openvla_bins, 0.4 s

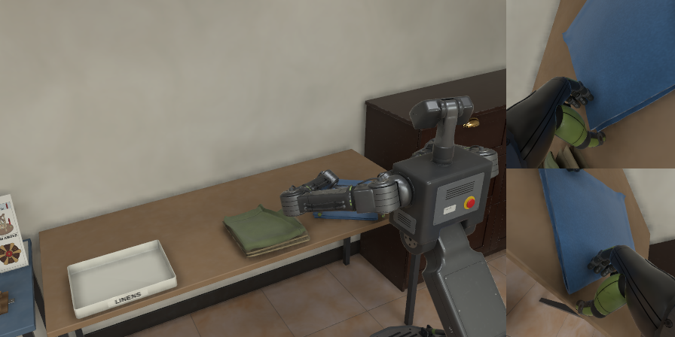R 536 189 2073, 32 82 48, -49 -29 82, 60, tips 15 10 124, 21 84 126, 4 85 126, -13 85 122, -28 87 109. L 294 184 2108, -20 90 39, -10 38 -92, 60, tips 15 -9 125, 21 -84 125, 4 -84 126, -12 -84 121, -28 -87 109. Base. Camera 1166, -6 -89 -45

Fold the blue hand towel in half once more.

128 128 128 128 128 128 160 128 128 128 128 128 128 128 128 128 128 128 128 128 128 128 129 132 129 127 128 129 161 128 128 128 128 128 128 128 128 128 128 128 128 128 128 128 128 128 128
